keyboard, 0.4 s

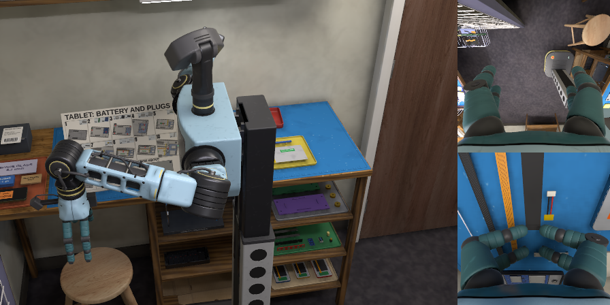R -191 1380 2013, -5 100 0, 18 1 -98, 14, tips 19 -15 109, 19 15 109, -19 15 109, -19 -15 109. L -336 939 961, 0 100 0, -16 0 99, 112, tips 19 66 131, 19 -66 131, -19 -66 131, -19 66 131. Base. Camera 2227, 0 59 81, 100 -1 0

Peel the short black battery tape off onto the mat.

R> d1 r5 x1
